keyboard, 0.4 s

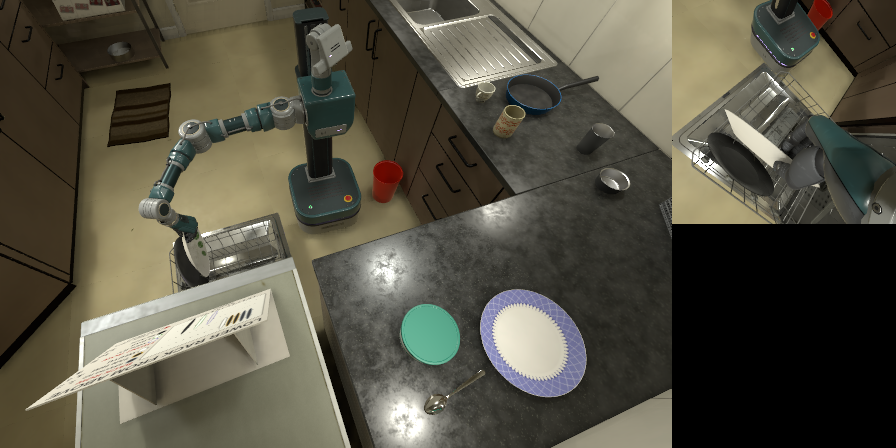R -592 1104 556, -39 90 -20, 80 44 41, 0, tips 16 36 123, 21 48 124, 4 48 123, -12 47 122, -27 47 109. Base. Camera 1729, 1 88 48, 100 -1 0

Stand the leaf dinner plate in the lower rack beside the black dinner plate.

> a11 f12 s2 e1 middle 0 4 2
